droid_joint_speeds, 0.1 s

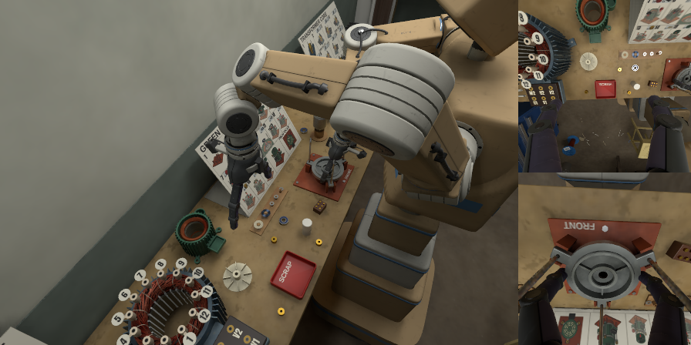R joints 87 -17 -108 95 -77 -15 113, 286 14 55, 19 1 -98, 0 100 1, 104, tips 0 -63 146, 0 58 147. L joints -16 146 17 108 -60 47 -131, 341 404 336, 0 0 -100, 0 -100 0, 126, tips 0 75 146, 0 -74 147. Torso joints 547. Base. Camera 99 709 862, 38 -54 -76, -87 -49 -9

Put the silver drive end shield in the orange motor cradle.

[0.00, 0.00, 0.00, 0.00, 0.00, 0.00, 0.00, 0.17, 0.000, -0.059, -0.007, 0.000, 0.081, -0.005, 0.00, 0.00, 0.00, 0.00, 0.00, 0.00, 0.00, 0.00, 0.000, 0.000, 0.000, 0.000, 0.000, 0.000, 0.000, 0.000, 0.000, 0.00]
